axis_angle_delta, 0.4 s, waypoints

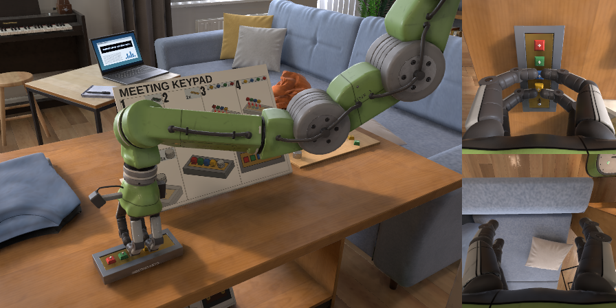R 387 -733 208, 0 0 -100, 0 100 0, 126, tips 18 -74 147, 18 74 147, -18 74 147, -18 -74 147. L 287 643 33, 0 12 -99, 100 -2 0, 3, tips 18 10 131, 18 -9 130, -18 -9 131, -18 9 131. Base. Camera -363 841 574, 75 -48 -46, -53 -85 1

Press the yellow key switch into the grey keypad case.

right position: 0.0 -0.1 0.0; rotation: -0.65 -0.76 0.01 0.1
left position: -0.1 0.1 -1.2; gripper: 0.3; thumb: 0.0 0.0 0.0; index: 0.0 0.0 0.0; middle: 0.0 0.1 0.0; ring: 0.0 -0.1 0.0
base: 0.0 0.0 0.0
